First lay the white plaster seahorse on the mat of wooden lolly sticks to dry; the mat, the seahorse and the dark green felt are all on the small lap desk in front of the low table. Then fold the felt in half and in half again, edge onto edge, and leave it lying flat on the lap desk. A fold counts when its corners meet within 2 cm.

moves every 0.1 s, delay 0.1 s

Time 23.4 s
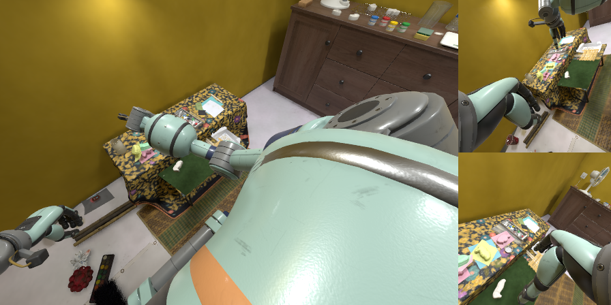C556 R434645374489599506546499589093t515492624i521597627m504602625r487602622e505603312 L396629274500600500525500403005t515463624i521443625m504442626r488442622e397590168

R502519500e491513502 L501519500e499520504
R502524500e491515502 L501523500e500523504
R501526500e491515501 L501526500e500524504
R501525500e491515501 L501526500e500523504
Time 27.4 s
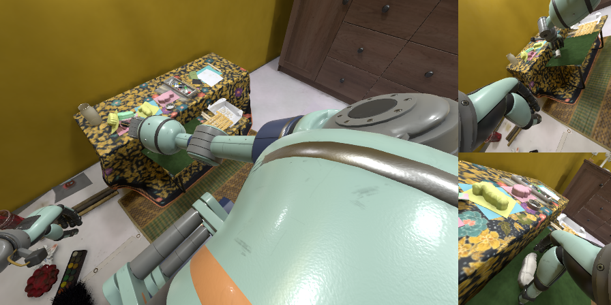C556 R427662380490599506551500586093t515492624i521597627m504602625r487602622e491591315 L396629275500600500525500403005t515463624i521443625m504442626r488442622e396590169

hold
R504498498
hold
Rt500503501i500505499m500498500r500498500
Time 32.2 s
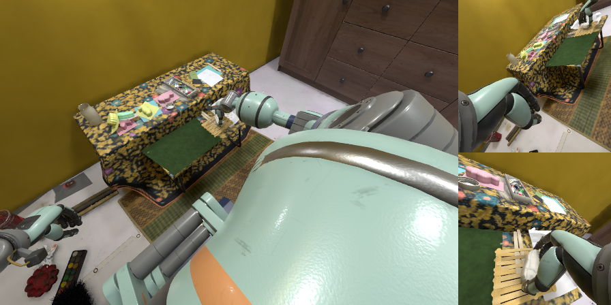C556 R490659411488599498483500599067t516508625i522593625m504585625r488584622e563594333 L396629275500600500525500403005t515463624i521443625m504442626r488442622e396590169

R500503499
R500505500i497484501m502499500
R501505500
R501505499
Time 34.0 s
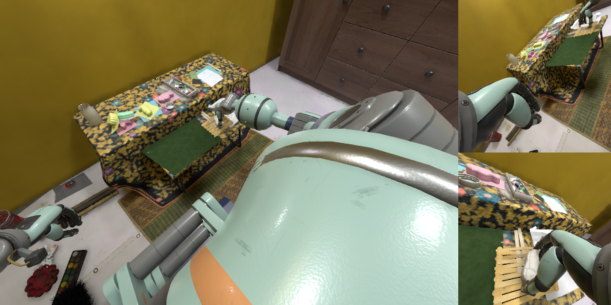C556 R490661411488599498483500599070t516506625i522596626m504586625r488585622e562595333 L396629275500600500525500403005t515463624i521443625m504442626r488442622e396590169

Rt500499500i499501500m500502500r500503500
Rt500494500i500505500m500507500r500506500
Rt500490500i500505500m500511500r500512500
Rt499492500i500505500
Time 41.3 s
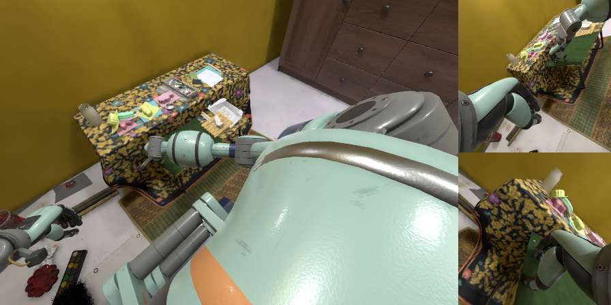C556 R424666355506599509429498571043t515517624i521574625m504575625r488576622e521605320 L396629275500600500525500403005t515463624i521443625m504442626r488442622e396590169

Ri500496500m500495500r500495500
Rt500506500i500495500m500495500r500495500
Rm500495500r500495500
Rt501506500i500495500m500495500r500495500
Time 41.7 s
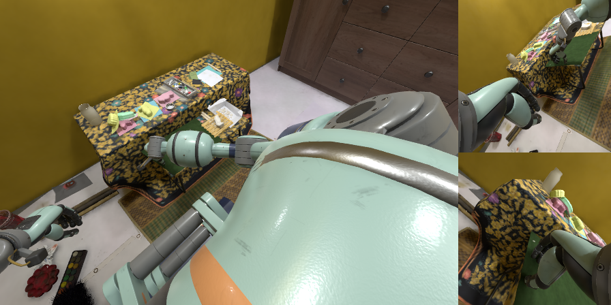C556 R424665355506599509429498571036t514520625i521572625m504568625r488569622e521605320 L396629275500600500525500403005t515463624i521443625m504442626r488442622e396590169

Rt501507500i500494500m500495500r500495500
R503505499t501507500i500494500m500495500r500495500
Rt501507499i500493499m500495500r500495500
R503505499t501508499i500492499m500495500r500495500
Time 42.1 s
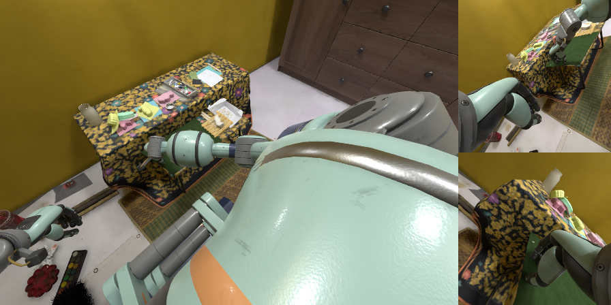C556 R424665355506599509429498571026t514524625i521569626m504562625r488563622e521605320 L396629275500600500525500403005t515463624i521443625m504442626r488442622e396590169

Rm500495500r500495500
Rt500506500i500494500m500495500r500495500
Rt500505500i500494500m500495500r500494500
Rt500506500i500498500m500495500r500494500
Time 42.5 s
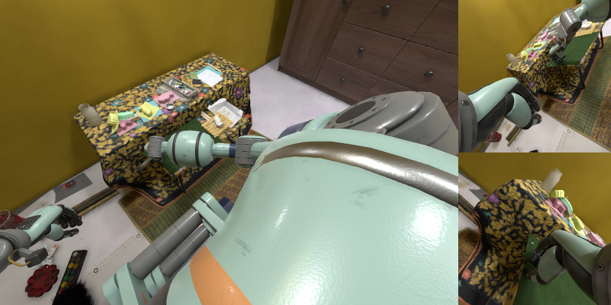C556 R424665355506599509429498571014t515530625i521563626m504556625r488556622e521605320 L396629275500600500525500403005t515463624i521443625m504442626r488442622e396590169

R503506499t500506500m500494500r500494500
Rt500506500i500500499m500494500r500495500
Rt500507499
Rm500498499
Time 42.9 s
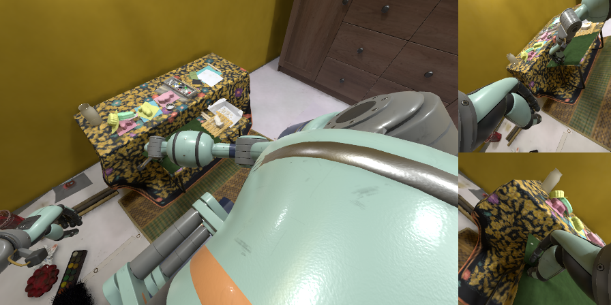C556 R423665355505599509429497571006t515535625i521561626m504550626r487549622e521605320 L396629275500600500525500403005t515463624i521443625m504442626r488442622e396590169

Rt502518494i500491498m501494497r500500499
R502505500t504532485i499482494m502490494
Rt506541476i499478490m502486492r500501500
hold
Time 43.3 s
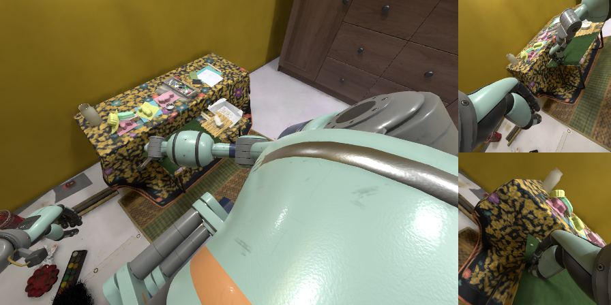C556 R424665355506599509429498571000t515539624i521555624m505550626r487548621e521605320 L396629275500600500525500403005t515463624i521443625m504442626r488442622e396590169

hold
hold
hold
R498498493
R493494486t507538478
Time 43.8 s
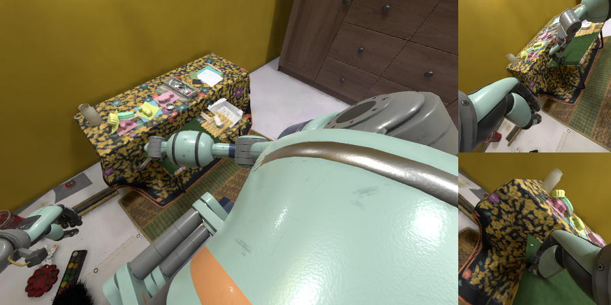C556 R424666354506599509429498571000t514541624i517555624m503549625r487548622e521605320 L396629275500600500525500403005t515463624i521443625m504442626r488442622e396590169

R491492477
R494493472
R498497467
R499499464
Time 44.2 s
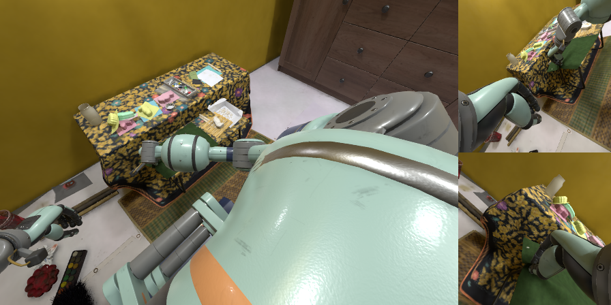C556 R421663346506599509429498571000t514541624i517555623m503549626r487548622e519606318 L396629275500600500525500403005t515463624i521443625m504442626r488442622e396590169

R495500465
R489500470
R481499481500502500500
R478496494499503500500
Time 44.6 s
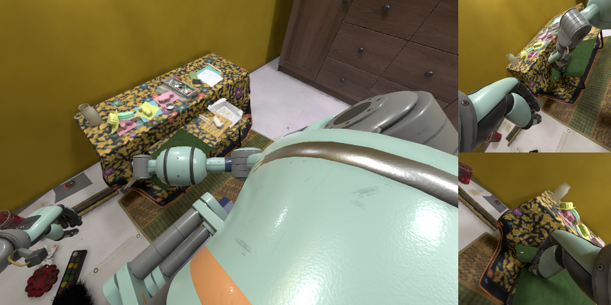C556 R418662332506599509429498571000t514541624i517555623m503549626r487548622e517609311 L396629275500600500525500403005t515463624i521443625m504442626r488442622e396590169

R485486505498502502500
R497475512496501503500e496492513
R507466516494499504500e508492521
R513463518493497505500
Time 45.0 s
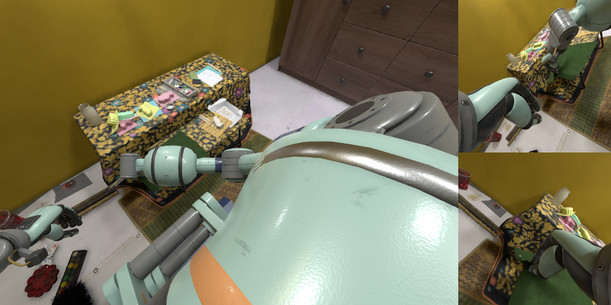C556 R412657333504600506432499573000t514541624i517555623m503549626r487548622e512607312 L396629275500600500525500403005t515463624i521443625m504442626r488442622e396590169

R519465522492498507500
R523470525491499509500
R526476528489500511500
R527481528489500511500
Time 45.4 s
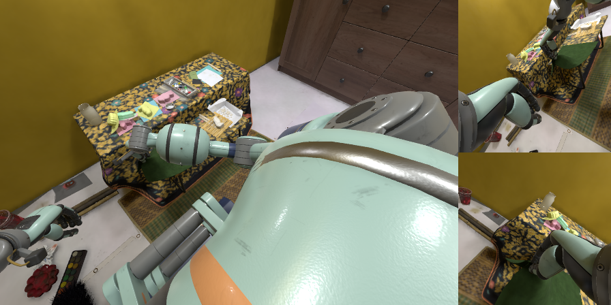C556 R418642341495600495430500571000t514541624i517555623m503549626r487548622e522605321 L396629275500600500525500403005t515463624i521443625m504442626r488442622e396590169

R526488528488500512500
R524494525487500512500
R522497523488500512500e526495509
R519499520490500511500e521495507
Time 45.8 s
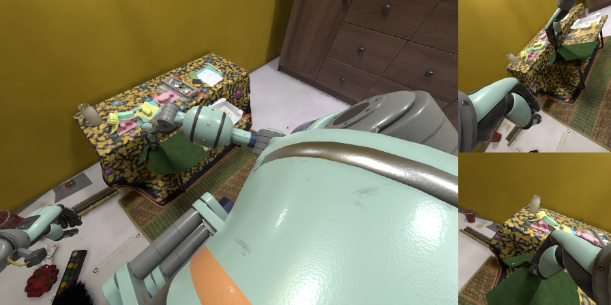C556 R428636351478595478429501571000t514541624i517555623m503549626r487548622e537604326 L396629275500600500525500403005t515463624i521443625m504442626r488442622e396590169

R513500513494500507500
hold
hold
hold
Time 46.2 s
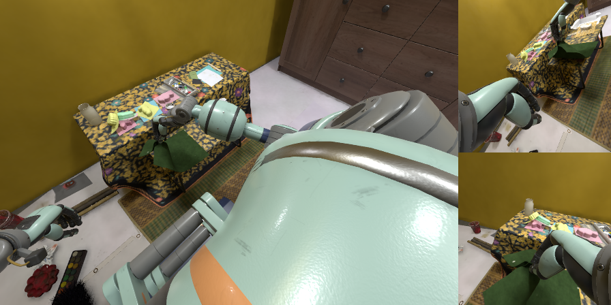C556 R433635357469590469429500571000t514541624i517555623m503549626r487548622e545603327 L396629275500600500525500403005t515463624i521443625m504442626r488442622e396590169

hold
hold
hold
hold
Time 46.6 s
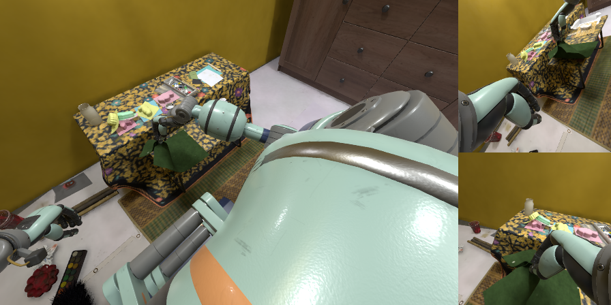C556 R433635357469590469429500571000t514541624i517555623m503549626r487548622e545603327 L396629275500600500525500403005t515463624i521443625m504442626r488442622e396590169

hold
hold
R510506509495501505500
R519512518490502509500
R526517524488502512500
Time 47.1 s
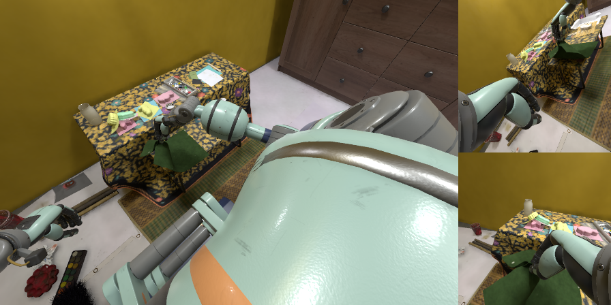C556 R435637359465587465430500571000t514541624i517556624m503549626r487548622e546603327 L396629275500600500525500403005t515463624i521443625m504442626r488442622e396590169

R525517524488502513500
R525518524489502512500
R522520521491502510500
R519522517494501507500
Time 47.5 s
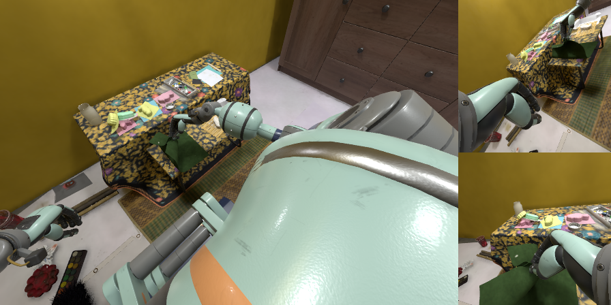C556 R444643368451573453431501573000t514541623i517556624m503549626r487548622e554603326 L396629275500600500525500403005t515463624i521443625m504442626r488442622e396590169

R516524513496500504500
R514524512497500503500
R513524512498500503500
R512524510498500502500
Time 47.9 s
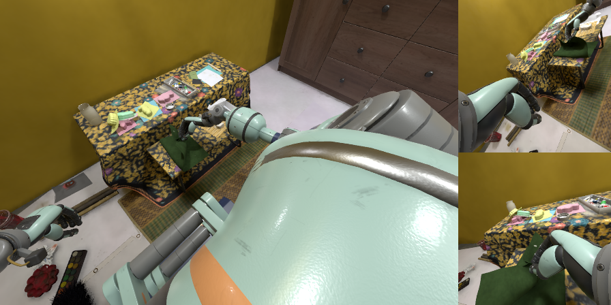C556 R451653374446567449432501573000t514541623i517556624m503549626r487548622e552605325 L396629275500600500525500403005t515463624i521443625m504442626r488442622e396590169

R511521508498500502500
R507513505
hold
hold
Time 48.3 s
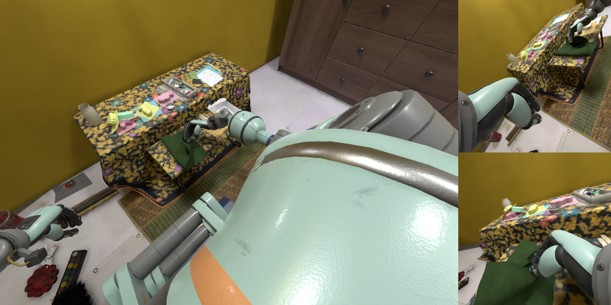C556 R454660377444564447432500573000t514541623i517556624m503549626r487548622e547606324 L396629275500600500525500403005t515463624i521443625m504442626r488442622e396590169

hold
hold
Rt506532482i503484493m502489493r500502500
Rt503513493i503495497m501502497r499509501
Rt501489500i502510501m500517500r499521502
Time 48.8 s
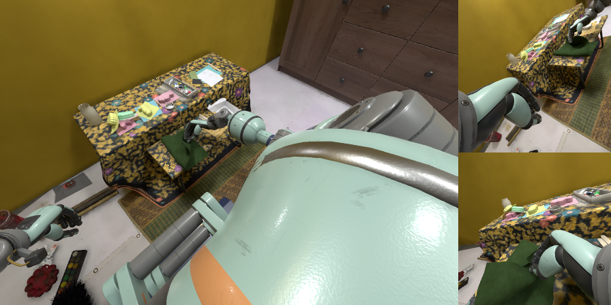C556 R454660377445564447432501573000t515542623i518556624m503549626r488549622e547606324 L396629275500600500525500403005t515463624i521443625m504442626r488442622e396590169

Rt499480501i501515502m501517500r500516500
Rt499477502i501516502m501516500r501508499
Rt499488501i501507501m501509500r501506499
hold
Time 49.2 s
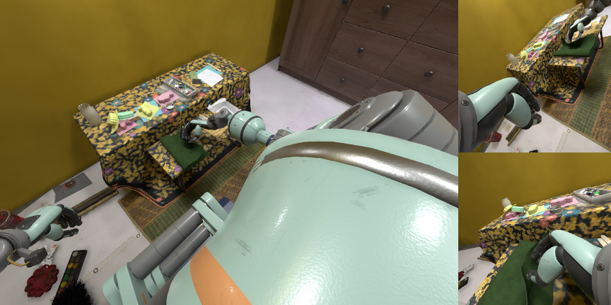C556 R454660377445565447432501573028t515525624i521570625m504567625r487567622e547606324 L396629275500600500525500403005t515463624i521443625m504442626r488442622e396590169

Rt500501500i500499500
R505497503502500498500
R512491508505500495500
R518486513508500492500
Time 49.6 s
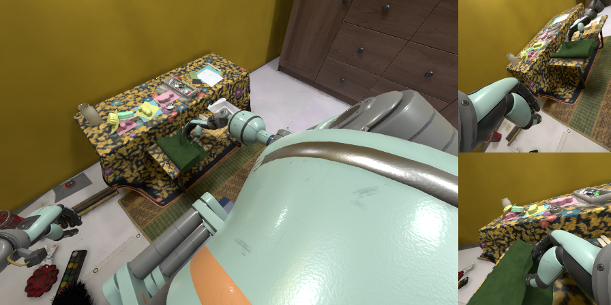C556 R455659377445566448431501573034t515522624i521571626m504572625r488572622e548605324 L396629275500600500525500403005t515463624i521443625m504442626r488442622e396590169

R520484514510500491500
R519484512510500490500
R518483507510500489500
R515482502511500489500
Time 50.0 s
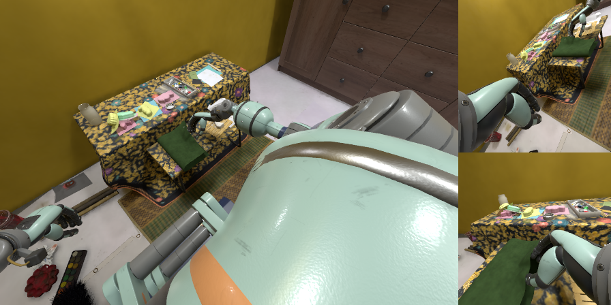C556 R462654383453577456432500573034t515522624i521571625m504572625r488572622e558601328 L396629275500600500525500403005t515463624i521443625m504442626r488442622e396590169

R513482497511500488500
R511482494511500488500
R511481493511500488500
R510481492511499488500
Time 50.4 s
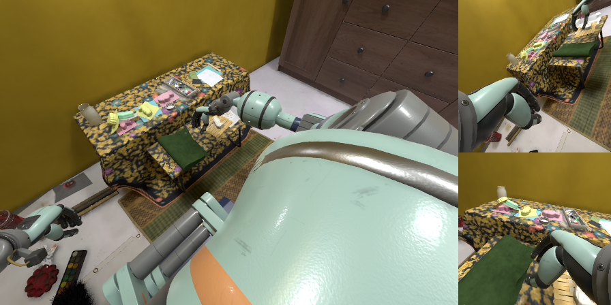C556 R468646383469591471432500573034t515523624i521571625m504572625r488572622e568594331 L396629275500600500525500403005t515463624i521443625m504442626r488442622e396590169

R510483492511499488500
R507488494508500491500
R504494497
hold
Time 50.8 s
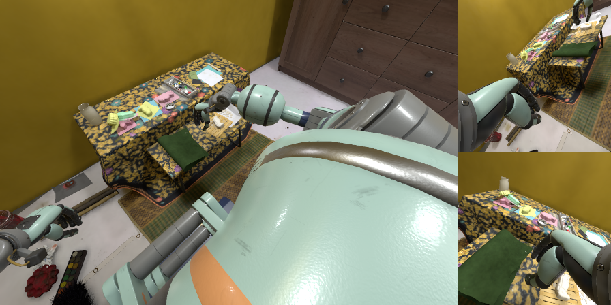C556 R473639381484598485432500573034t515523624i521571625m504572625r488572622e572590333 L396629275500600500525500403005t515463624i521443625m504442626r488442622e396590169

hold
R501501500
R494502498501500499500t500496500i500503500m500503500r500504500
R483504495503499498500
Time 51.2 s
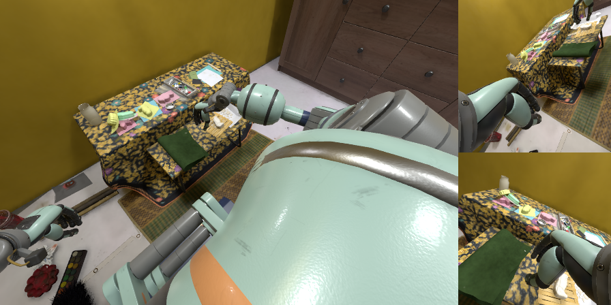C556 R473639381485598486432500573034t515522624i521571625m504572625r488572622e572590333 L396629275500600500525500403005t515463624i521443625m504442626r488442622e396590169

R469507491504499496500
R459509488505499495500i500501500
R452509487507498494500
R450509486507498493500
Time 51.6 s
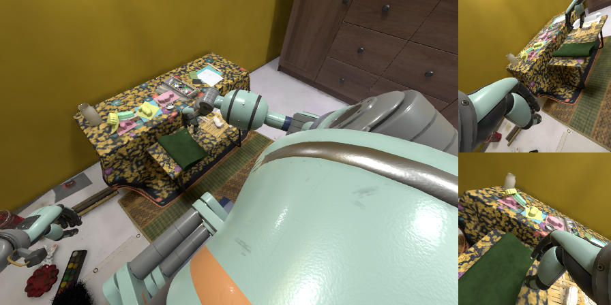C556 R459641377491599492431500572041t515519624i521574626m504575626r488576622e561595333 L396629275500600500525500403005t515463624i521443625m504442626r488442622e396590169

R451510486507498493500
R452511486507498494500
R457515488505499496500
R465519490503500498500e455501492
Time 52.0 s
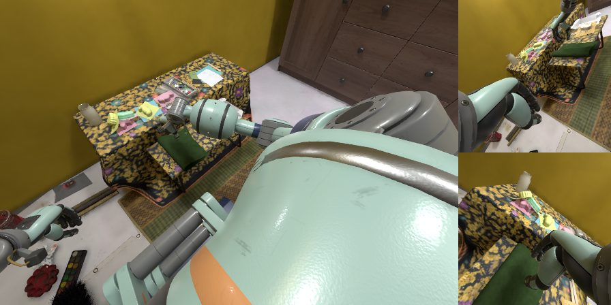C556 R438646372501600501429500570041t515519624i521575626m504575626r488576622e539600331 L396629275500600500525500403005t515463624i521443625m504442626r488442622e396590169

R476523493
R487523496
R495522498
R499520499
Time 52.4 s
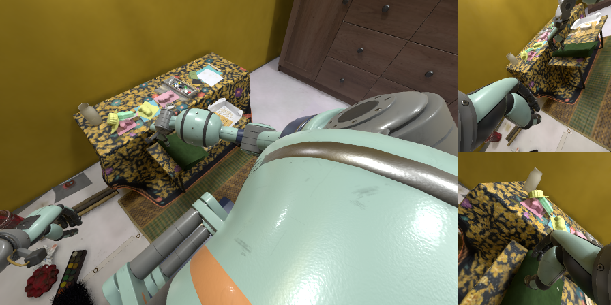C556 R429654370503600503429500570041t515519624i521575626m504575626r488576622e526601328 L396629275500600500525500403005t515463624i521443625m504442626r488442622e396590169

R501519499
R501518499
R501516499
R501514499
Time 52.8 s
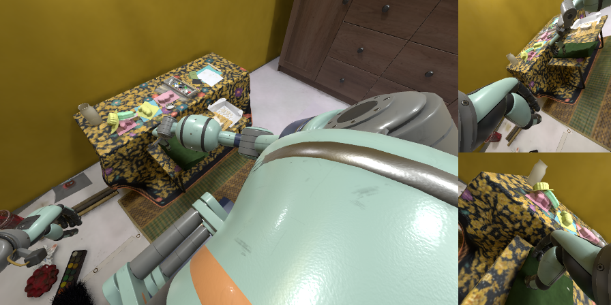C556 R429662370502600503429500570041t515519624i521574625m504575626r488576622e525602325 L396629275500600500525500403005t515463624i521443625m504442626r488442622e396590169

R501512499
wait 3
Rm500501500
R502501499t500499501i500502500m500502500r500501500
R502490499m500503500
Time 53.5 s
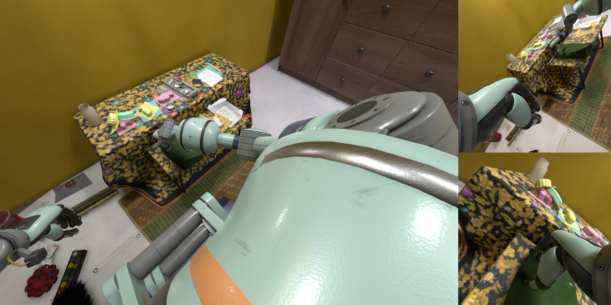C556 R428665370502600503429499570041t515518624i521575625m504574625r488576622e523603324 L396629275500600500525500403005t515463624i521443625m504442626r488442622e396590169

R502477499499500499500i500502500
R505468495t500499500m500501500
R510468489499500500500m500499500
R521481479m500499500
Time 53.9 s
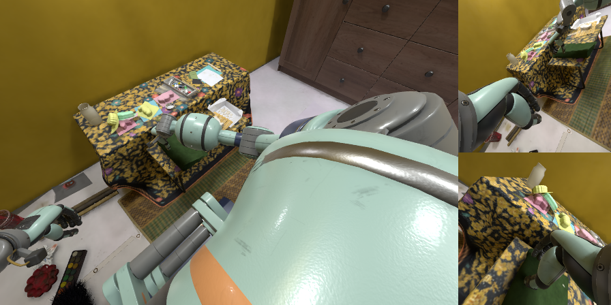C556 R429657369503600503429500570045t515517625i521577625m504577625r488576622e526602326 L396629275500600500525500403005t515463624i521443625m504442626r488442622e396590169

R528492470i500499500e527506498
R532500465
R532502466
R527507471
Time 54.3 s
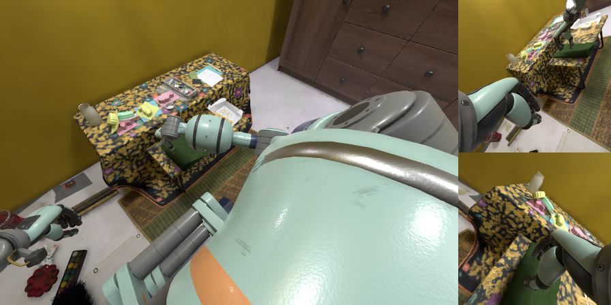C556 R439651358502600502429500570044t515517625i521576625m504576625r488576622e539605325 L396629275500600500525500403005t515463624i521443625m504442626r488442622e396590169

R520512479
R511518489
R505521496
R502521501
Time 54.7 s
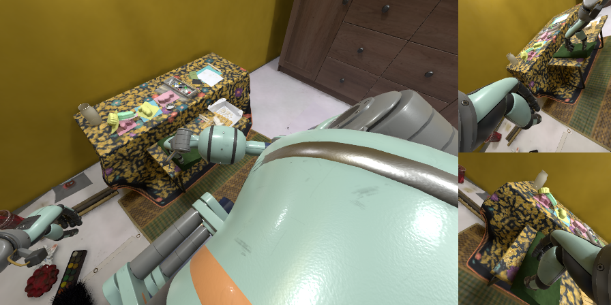C556 R447656349502600502429500570044t515517625i521576625m504576625r488576622e548608321 L396629275500600500525500403005t515463624i521443625m504442626r488442622e396590169

R503520501
R503518501
R501515500
R500509500500500500500
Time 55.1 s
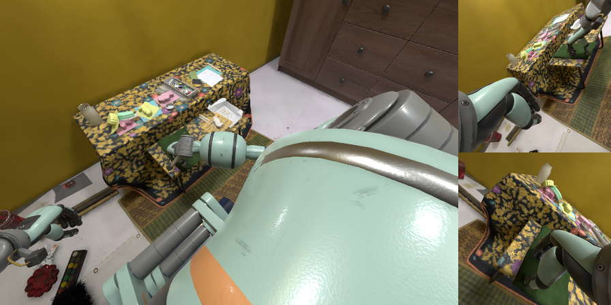C556 R448664349503600502429501570044t515517625i521576625m504576625r488576622e548609319 L396629275500600500525500403005t515463624i521443625m504442626r488442622e396590169

Ri500501500
hold
Rt501501499
R502502499t501500500i500504501m500503501r500502500
R501491499t501499500i500505501m500504501
R501478500
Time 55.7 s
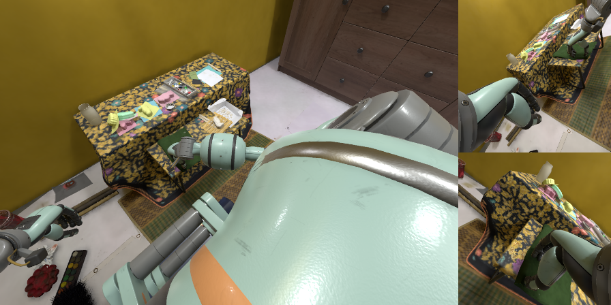C556 R448665349502600502429500570043t515517624i521575625m504576625r488577622e548609319 L396629275500600500525500403005t515463624i521443625m504442626r488442622e396590169

R503467504t500499500i500502500m500501500
R509466508500500501500i500499500e505489515
R521471517499500505500e520486516
R533478526498501508500m500499500e535483514
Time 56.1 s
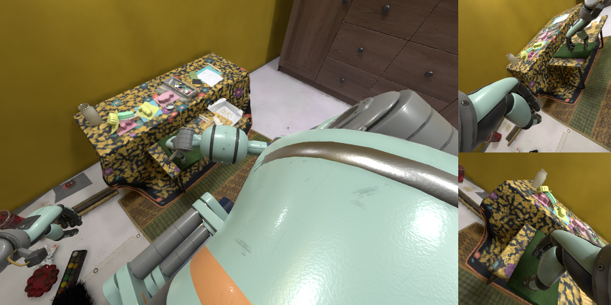C556 R450654351502600502429500570048t515516624i521579626m504579626r488578622e550606323 L396629275500600500525500403005t515463624i521443625m504442626r488442622e396590169

R540484532498501509500e542480512
R541486534498501510500e542476511
R541488534498501510500
R539489532498501509500
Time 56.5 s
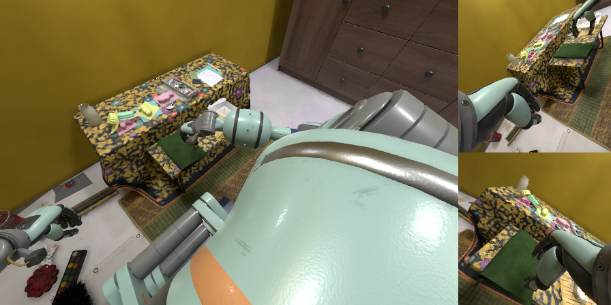C556 R464645363490599499430493571047t515516624i521578626m504578626r488578622e569598327 L396629275500600500525500403005t515463624i521443625m504442626r488442622e396590169

R532491525499501507500
R523494518499500505500
R513498509500500503500
R505499504
